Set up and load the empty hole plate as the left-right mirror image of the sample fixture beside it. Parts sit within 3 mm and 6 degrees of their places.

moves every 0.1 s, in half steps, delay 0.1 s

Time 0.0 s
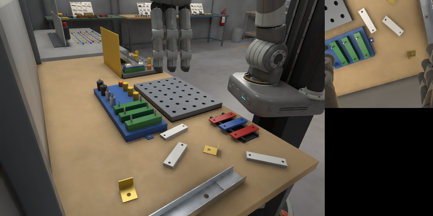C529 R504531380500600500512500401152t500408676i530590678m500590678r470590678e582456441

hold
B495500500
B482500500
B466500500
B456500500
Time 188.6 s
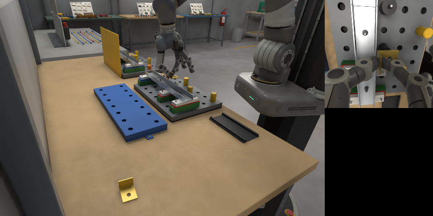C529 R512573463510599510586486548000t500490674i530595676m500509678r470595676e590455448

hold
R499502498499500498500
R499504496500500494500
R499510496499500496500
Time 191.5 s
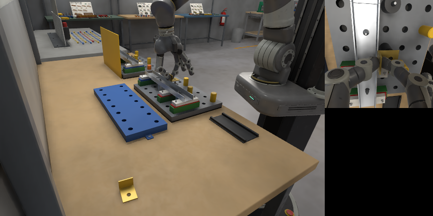C529 R511576463512599508586486549000t500490674i530595676m500510678r470595676e587456446

R500480500
hold
hold
hold
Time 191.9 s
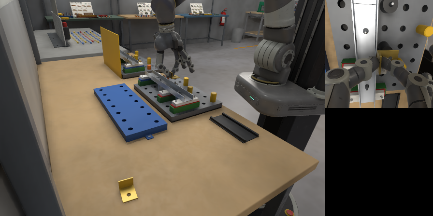C529 R511573463512599508586486549000t500489675i530595676m500509678r470595676e588456447

R500504502503496495500
R500510502507494489500
R498514500
R498514500
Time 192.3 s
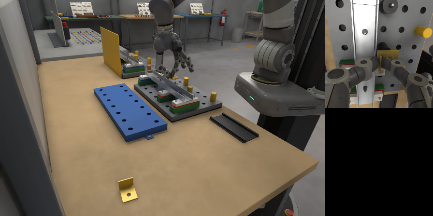C529 R511574463516598510584481550000t500489675i530595676m500509678r470595676e585457445

R502512500
R500512500
Rt500509496
R500510500
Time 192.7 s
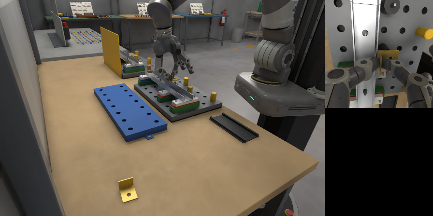C529 R511576463517598511584480550000t500490674i530595676m500510678r470595676e584458444

hold
hold
R500494498
R500482498
R500482500m500476487
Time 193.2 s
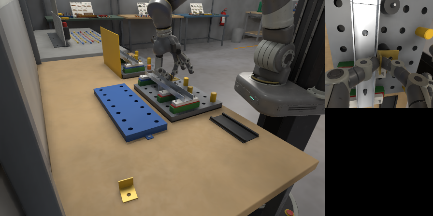C529 R511576463517598511584480550000t500489674i530595676m500509678r470595676e584457445

hold
R500500500500500498500
hold
hold
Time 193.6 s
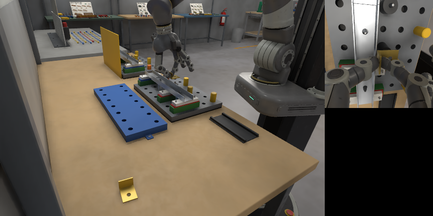C529 R511574463517598511584480550000t500489674i530595676m500509678r470595676e585457445

R502500500497502505500
R504504501493504511500
R504508501
R500512500
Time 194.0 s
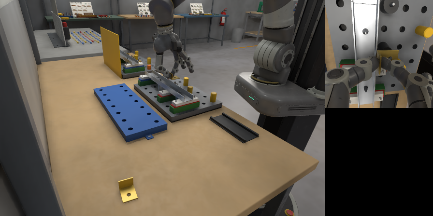C529 R512574463514599508585484550000t500489674i530595676m500509678r470595676e587456446

R498514500
R500512500
hold
R500508500
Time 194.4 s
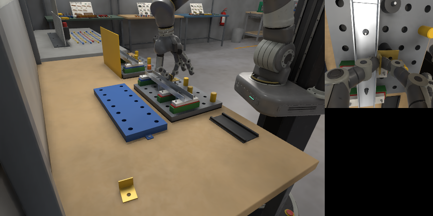C529 R512576463513599508586485550000t500489674i530595676m500509678r470595676e586457446

hold
hold
R500494500
R500480500
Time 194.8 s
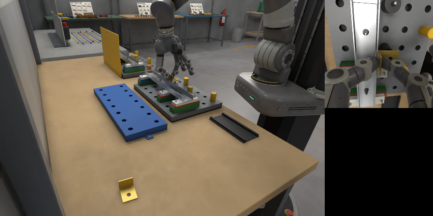C529 R512576463513599508586485549000t500489674i530595676m500509678r470595676e586457446

R500482500
hold
hold
hold
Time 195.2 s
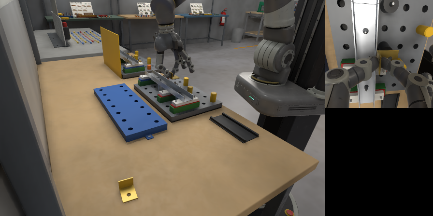C529 R511574463513599508586485549000t500489674i530595676m500509678r470595676e588456447

hold
R529506516
R558514531502500499500
R576518544
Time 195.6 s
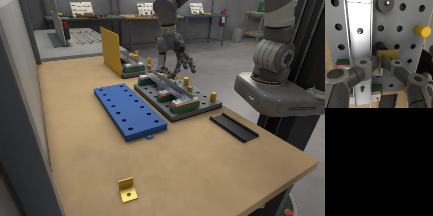C529 R516575465513599508586484549000t500489674i530595676m500509678r470595676e589456447

R579526545502498499500
R575542539503498497500
R564556533503500497500
R537558518
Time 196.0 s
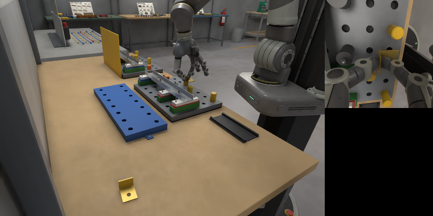C529 R533583474514598510585483550000t500489674i530595676m500509678r470595676e599453453

R513548505
R504528501
hold
hold
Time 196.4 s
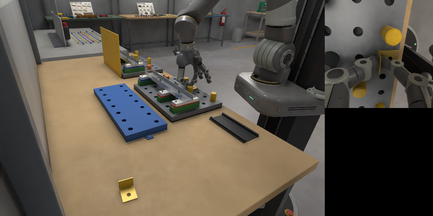C529 R536592476515598511585482550000t500489674i530595676m500509678r470595676e594454452

hold
R498500500
hold
R498500500
hold
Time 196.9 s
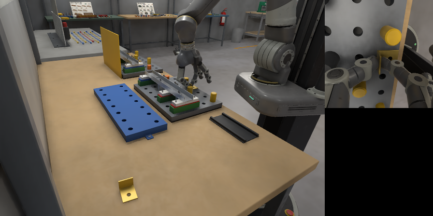C529 R536591476515598511585482550000t500489674i530595676m500509678r470595676e594454452

hold
hold
R500504502502500500500
R500508502
R500506500502500500500
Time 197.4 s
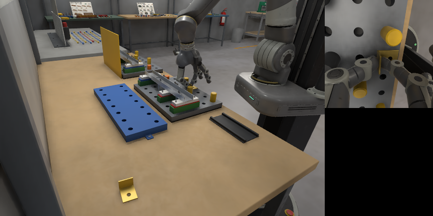C529 R536592476515598511585482550000t500489674i530595676m500509678r470595676e594454451

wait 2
Rt500507498m500481491
Rt500502499m500493497
Rt500499500m500501500
Rt500498500m500502500
Rt500497500m500503500
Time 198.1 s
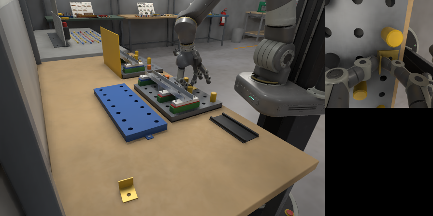C529 R536592476514598512585482549000t500488675i530595676m500511678r470595676e593454451

Rt500496500m500504500
Rt500489501i500515492m500510500r500514492
Rt500487501i500519489m500508500r500519489
Rt500486502i500519489r500520488
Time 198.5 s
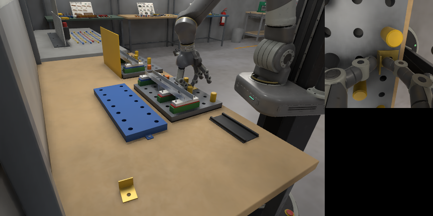C529 R536592476514598512585481549011t500484674i530602673m500517678r470602673e593454451

Rt500487502i500516489r500517488
Rt500488502i500511491r500511491
R500500502497500503500i500507494r500507494
R500496502492500508500t500491503i500505496
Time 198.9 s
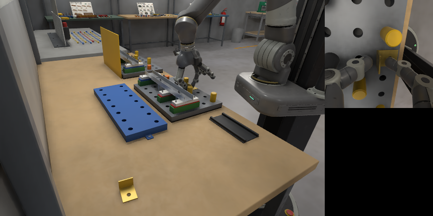C529 R536592476514598512585482550022t500475674i530620661m500521678r470622659e594454451

R500492502490500508500
R500488502492502508500t500502501r500501499
R500492502495502505500t500507500
R500498500t500508499
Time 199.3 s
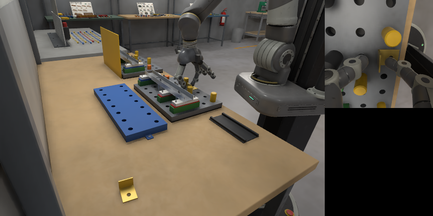C529 R536590476508600505586491550028t500470677i530623659m500521678r470624657e599453454

R498500500
hold
hold
hold
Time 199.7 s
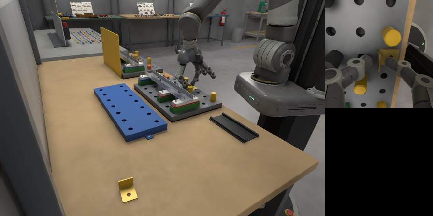C529 R536590476508600505586491550022t500476676i530623659m500521678r470624657e599453454

hold
R502500500
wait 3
Rt500505500m500495500
hold
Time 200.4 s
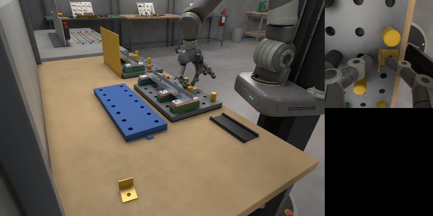C529 R536590476508600505586491550021t500476676i530623659m500521678r470624657e599453454

Rt500505500m500495500
Rt500505500m500495500
Rt500505500m500495500
Rt500505500m500495500
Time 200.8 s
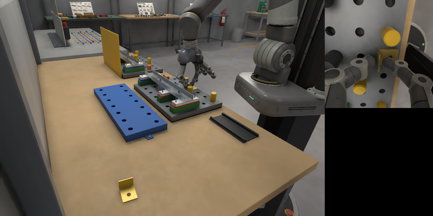C529 R536590476508600505586491550010t500482676i530623659m500515678r470624657e599453454

Rt500505500m500495500
Rt500505500m500495500
Rt500505500
Rt500505498i500501499m500492497r500498502
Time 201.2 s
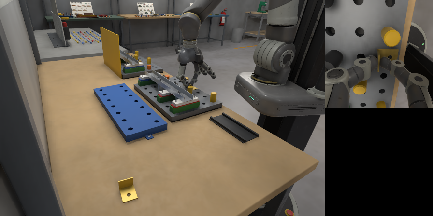C529 R536590476508600505586491550000t500487676i530623659m500510679r470624657e599453454

R497486497t500509495i500497502m500484492r500494505
R489458495t500513493i500493506m500478488r500493506
R471440484i500492507r500492506
R448440468t500514494i500494505m500478489r500492506
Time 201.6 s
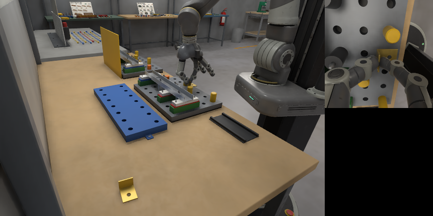C529 R534584475508600505586491550000t500488675i530616665m500509678r470619662e603453455

R430446458i500495504r500492506
R423452454i500496503r500492505
R434470461i500497502r500492505
R452494471i500498501r500492505
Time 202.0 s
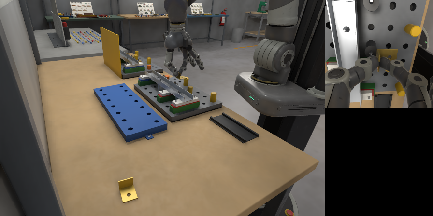C529 R519572466508600505586491550000t500489675i530610669m500509678r470609669e599453453

R469506484i500498501r500492505
R487506495i500498501r500492504
Ri500496502r500494503
Ri500495503r500495502
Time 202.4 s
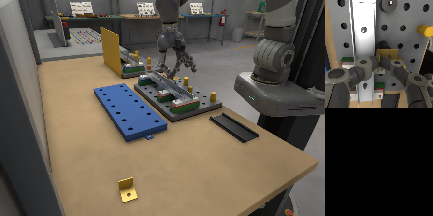C529 R513573463508600505586490550000t500489675i530607671m500509678r470599674e592455449

hold
R499502498500498498500i500496502r500497501
R497508497503498495500
R495512497506500493500
